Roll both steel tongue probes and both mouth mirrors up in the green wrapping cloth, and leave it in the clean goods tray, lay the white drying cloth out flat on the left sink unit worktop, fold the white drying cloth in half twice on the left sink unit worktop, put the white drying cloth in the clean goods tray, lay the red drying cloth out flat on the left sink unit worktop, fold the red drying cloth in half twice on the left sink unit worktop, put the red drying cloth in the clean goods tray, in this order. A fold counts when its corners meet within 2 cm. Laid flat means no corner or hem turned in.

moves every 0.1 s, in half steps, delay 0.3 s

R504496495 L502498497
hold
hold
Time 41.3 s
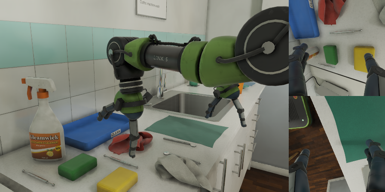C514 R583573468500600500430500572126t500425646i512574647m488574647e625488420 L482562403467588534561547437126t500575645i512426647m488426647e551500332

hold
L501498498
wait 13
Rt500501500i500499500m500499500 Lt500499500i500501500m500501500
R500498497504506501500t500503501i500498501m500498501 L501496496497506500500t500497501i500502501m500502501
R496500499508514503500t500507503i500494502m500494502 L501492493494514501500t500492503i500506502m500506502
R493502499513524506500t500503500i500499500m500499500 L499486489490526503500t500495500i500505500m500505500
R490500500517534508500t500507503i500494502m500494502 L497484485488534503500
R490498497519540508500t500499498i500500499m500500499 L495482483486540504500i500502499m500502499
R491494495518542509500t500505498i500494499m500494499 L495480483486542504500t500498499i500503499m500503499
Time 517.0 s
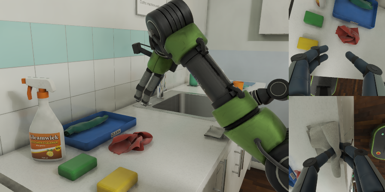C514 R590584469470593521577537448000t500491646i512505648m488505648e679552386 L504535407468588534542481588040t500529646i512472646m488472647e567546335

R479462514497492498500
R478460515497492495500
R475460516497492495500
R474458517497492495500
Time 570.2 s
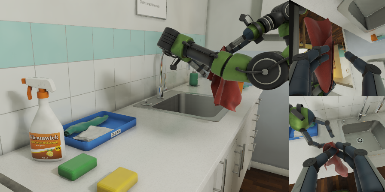C514 R587507489440562550562497578000t500492646i512505648m488504647e672548463 L564527494576560526484478596035t500527646i512475646m488474647e589517408

hold
hold
hold
hold
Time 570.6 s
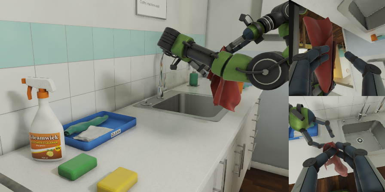C514 R587507489440562550562497578000t500492646i512505648m488504647e672548463 L564527495576560526484478596035t500527646i512475646m488474647e589517408

hold
L506502499
L512506501
L520510503
L525514504
L529518505
L529520505
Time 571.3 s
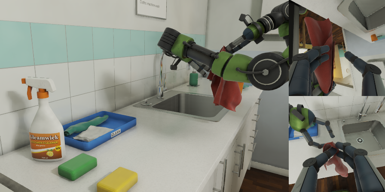C514 R587507489440562550562497578000t500492646i512505648m488504647e672548463 L565528495576560526484478596035t500527646i512475646m488474647e590518408

L531520506
L529520505
L528518504
L520512503
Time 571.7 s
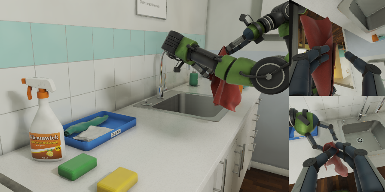C514 R587507489440562550562497578000t500492646i512505648m488504647e672548463 L569531496576560526484478596035t500527646i512475646m488474647e593521408

L514506501
hold
hold
Lt500496500i500504500m500504500
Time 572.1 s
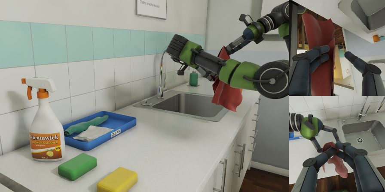C514 R587507489440562550562497578000t500492646i512505648m488504647e672548463 L573534497576560526484478596035t500527646i512475646m488474647e596524408

Lt500495500m500505500
Lt500495500i500505500m500505500
Li500501500m500502500
Lt500494498i500504499m500504499
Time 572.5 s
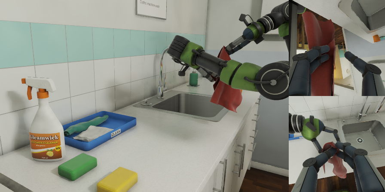C514 R587507489440562550562497578000t500492646i512505648m488504647e672548463 L573534497576560526484478596032t500525646i512476646m488476647e596524407

Lt500498500i500501500m500501500
Lt500496500i500503500m500504500
Lt500497501i500503501m500504501
Li500504500m500504500
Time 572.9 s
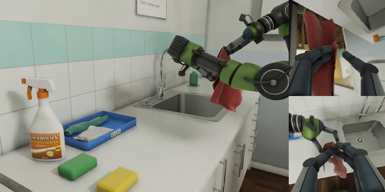C514 R587507489440562550562497578000t500492646i512505648m488504647e672548463 L573534497576560526484478596022t500520645i512480646m488480646e596524407

Lt500499500i500501500m500501500
Lt500495499i500503499m500504499
Lt500497500i500503500m500504500
Lt500495500i500504500m500505500
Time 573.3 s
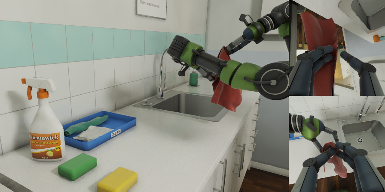C514 R587507489440562550562497578000t500492646i512505648m488504647e672548463 L573534497576560526484478596016t500516646i512483647m488484647e596524407

Li500504500m500504500
Li500504500m500504500
Li500501500m500501500
Lt500495498i500503499m500504499
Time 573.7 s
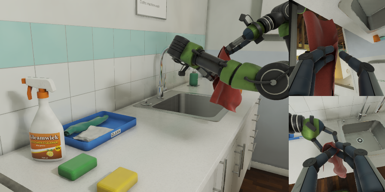C514 R587507489440562550562497578000t500492646i512505648m488504647e672548463 L573534497576560526484478596008t500512645i512486646m488488647e596524407

Lt500499500i500501500m500501500
Lt500496499i500503499m500503499
Lt500496498i500504499m500504498
Lt500494497i500505498m500505498
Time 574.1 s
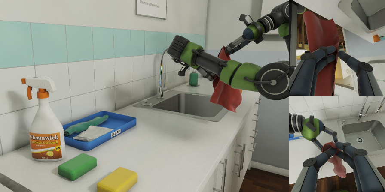C514 R587507489440562550562497578000t500492646i512505648m488504647e672548463 L573534497576560526484478596002t500509645i512489646m488491646e596524407

Lt500494497i500505498m500505498
hold
Lt500495498m500505498
hold
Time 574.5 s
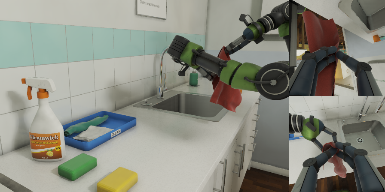C514 R587507489440562550562497578000t500492646i512505648m488504647e672548463 L573534497576560526484478596000t500506643i512492645m488493645e596524407

hold
hold
hold
hold
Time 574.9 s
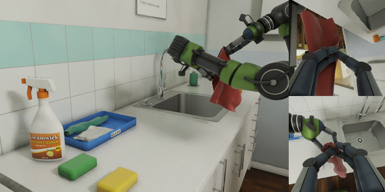C514 R587507489440562550562497578000t500492646i512505648m488504647e672548463 L573534497576560526484478596000t500506643i512492645m488493645e596524407

R502504501 L495492493498500506500
R502508504 L488484486497500513500
R502516507 L479472478494498523500
R502520507 L471466472490498533500
R499524507 L466460468489498537500
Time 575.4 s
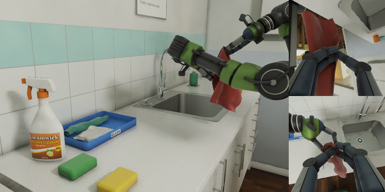C514 R587508489440562550562497578000t500492646i512505648m488504647e672548463 L573534496575561526484478596000t500506643i512492645m488493645e596523407

R498524506 L463456466487498538500
R496526505 L463456466486496540500
R495526503 L466454466486496540500
R493526502 L470452466488494541500
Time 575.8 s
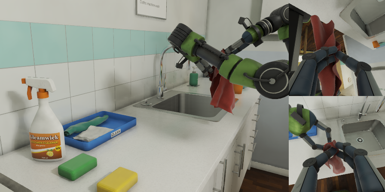C514 R586511491440562550562497578000t500492646i512505648m488504647e676549462 L567529492563574524487480597000t500506643i512492645m488493645e594522408

R492526501 L475450467489490540500
R491524498 L479450468489488537500
R488522496 L482448468489486537500
R487524494 L485446468489484537500
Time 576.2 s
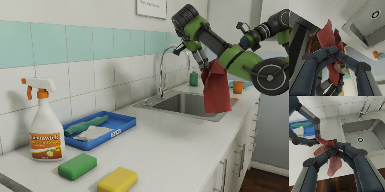C514 R585516492440562550562497578000t500492646i512505648m488504647e679550461 L561522487544588520488484598000t500506643i512492645m488493645e594521409

R485524493 L485448470489484537500
R488520493 L488454473491486531500
R491514495 L491464480493490525500
R497508498t500507497i500494497m500496498 L494476485495494516500
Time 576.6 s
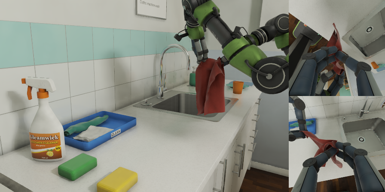C514 R583520491440562551562497578000t500492646i512505648m488504647e681551460 L557514482523596517483486598000t500506643i512492645m488493645e594520411

Rt500499499i500503498m500504499
R503502500t500494500i500508499m500509500
Rt500494500i500509499m500510500
Rt500494500i500508500m500508500
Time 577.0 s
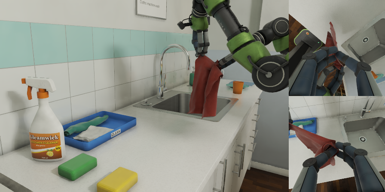C514 R581522491439562550562497578000t500491646i512505648m488504647e681551460 L555509479509599515479488597000t500506643i512493644m488493646e595519412

R501498498t500497500i500504500m500504500 L503498500
Rt500499500i500501500m500501500
Rt500496500i500504500m500504500
Rt500493500i500508500m500508500
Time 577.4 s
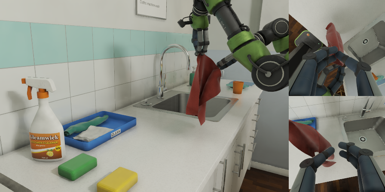C514 R581523491440562550562497578012t500485646i512514647m488514647e682551460 L555508479508599514479488597000t500505643i512493644m488493645e595519412

Rt500493500m500507500
Ri500505500
hold
hold
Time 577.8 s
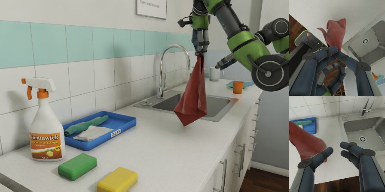C514 R581523491440562550562497578022t500480646i512519647m488519647e682551460 L555508479508599514479488597000t500505643i512493644m488493645e595519412

Rt500496500i500504500m500504500
Rt500494500i500506500m500506500 L501498496500498500500
R503498500m500506500 L498498493500496503500
R511496506494502498500 L496496489
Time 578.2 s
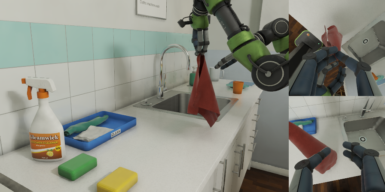C514 R581522491440562550562497578028t500477646i512522647m488522647e682551460 L555508479508599514479488597000t500505643i512493644m488493645e595519412

R521492512485502496500 L496494486499494504500
R534488522475504493500 L495494483499494504500
R545486528466506491500 L492494484499494504500
R545488530462508487500 L492494484499494504500
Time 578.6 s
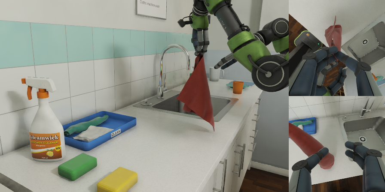C514 R582522491440563550563498578039t500471646i512527647m488528647e681551460 L554508478507599514478488597000t500505643i512493644m488493645e595519412

R536492529460508486500 L492492484499494504500
R519498521457508487500 L494494482498494506500
R504504514457508487500 L494494482498494506500
R493508509457508487500 L494494482499492504500
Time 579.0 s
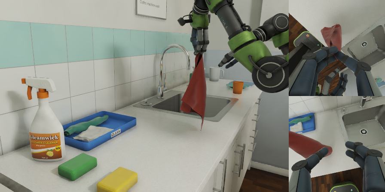C514 R588521495445574539565509575040t500471646i512528647m488528647e678549466 L553507476504599514475487596000t500505643i512493644m488493645e595520411

R488510509459508488500t500501500i500499500m500499500 L492494481499492504500
R487512507459508488500 L492494481499494504500
R487512507459508488500 L492494484499494504500
R487512507457508487500 L492492484499494504500
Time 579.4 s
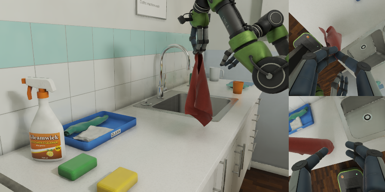C514 R589522498452585522570522568040t500471646i512528647m488528647e673546472 L551507473501599513471487595000t500505643i512493644m488493645e595520411

R487512507457508487500m500499500 L492494484499494504500
R487512507459508488500 L494494482499494504500
R485514506457508489500 L494494482499494504500
R485514506457508489500 L494494482498492506500
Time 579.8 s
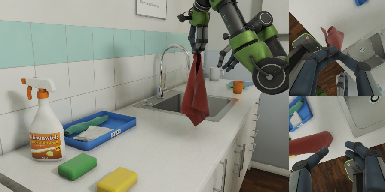C514 R587524499459591503574532559038t500472646i512527647m488527647e670544477 L549506471498599513468487594000t500505643i512493644m488493645e595521410

R485514506457508489500t500501500i500499500 L494492482498492506500
R487514507459508488500 L492492484
R485514509459508488500 L492494484499494504500
R485514509459508488500 L494494485499494504500
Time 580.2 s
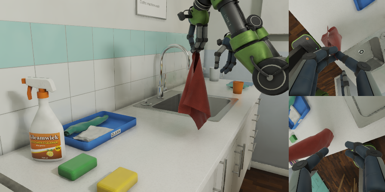C514 R584527500465592482579540547038t500472646i512527647m488527647e669542481 L548505468495599512465487593000t500505643i512493644m488493645e595521409

R487516507459508488500m500499500 L497496488
R487514507459508488500 L499496492
R485514506459508488500
R485516506457508489500
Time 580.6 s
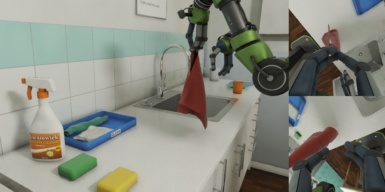C514 R582530501470587462584543533036t500473646i512526647m488527647e668540485 L546504466492599511462487592000t500505643i512493644m488493645e595521409

R485516506456508488500t500502500i500499500m500499500
R487516507457508487500t500501500
R488516506459508488500
R489514504465508490500
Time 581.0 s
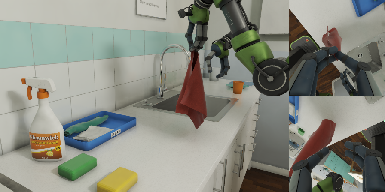C514 R579532502473578443588544519036t500473646i512526647m488526647e667538488 L546504465491599511462487591000t500505643i512493644m488493645e594521409

R492512504473506492500
R496506502484504495500
R498502499
hold
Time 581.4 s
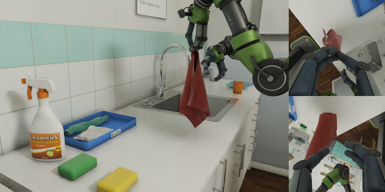C514 R577534503475565428591541505034t500474646i512525647m488525647e667537490 L546504465491599511462487591000t500505643i512494644m488493645e594521409

hold
hold
hold
hold
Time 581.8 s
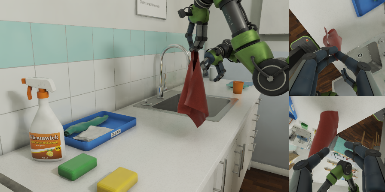C514 R576535503475561425592539502034t500474646i512525647m488525647e667537490 L546504465491599511462487591000t500505643i512494644m488493645e594521409

R501498496
hold
hold
hold
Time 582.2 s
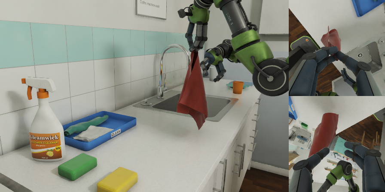C514 R576535503475561425592539502034t500474646i512525647m488525647e667537490 L546504465491599511462487591000t500505643i512494644m488493645e594521409

hold
hold
hold
hold
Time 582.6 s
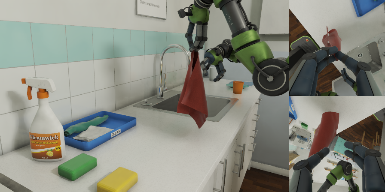C514 R576535503475562425592539502034t500474646i512525647m488525647e667537490 L546504465491599511462487591000t500505643i512494644m488493645e594521409

hold
hold
hold
hold
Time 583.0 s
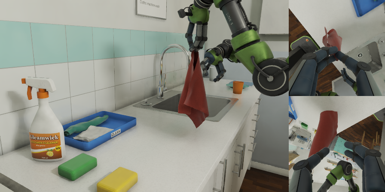C514 R576535503475562425592539502034t500474646i512525647m488525647e667537490 L546504465491599511462487591000t500505643i512494644m488493645e594521409

hold
hold
hold
hold
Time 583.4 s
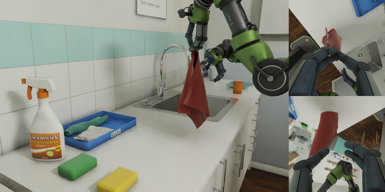C514 R576535503475562425592539502034t500474646i512525647m488525647e667537490 L546504465491599511462487591000t500505643i512494644m488493645e594521409

hold
hold
hold
hold
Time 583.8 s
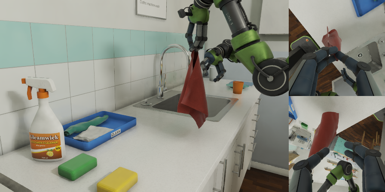C514 R576535503475562425592539502034t500474646i512525647m488525647e667537490 L546504465491599511462487591000t500505643i512494644m488493645e594521409

hold
hold
hold
hold
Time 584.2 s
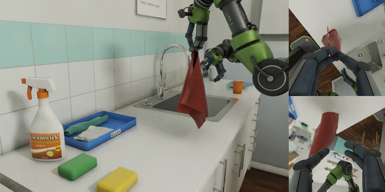C514 R576535503475562425592539502034t500474646i512525647m488525647e667537490 L546504465491599511462487591000t500505643i512494644m488494645e594521409

hold
hold
hold
hold
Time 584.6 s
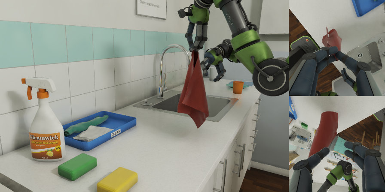C514 R576535503475562425592539502034t500474646i512525647m488525647e667537490 L546504465491599511462487591000t500505643i512494644m488494645e594521409

hold
hold
hold
hold
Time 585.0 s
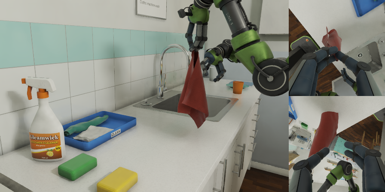C514 R576535503475562425592539502034t500474646i512525647m488525647e667537490 L546504465491599511462487591000t500505643i512494644m488494645e594521409

hold
hold
hold
L501498498496496505500
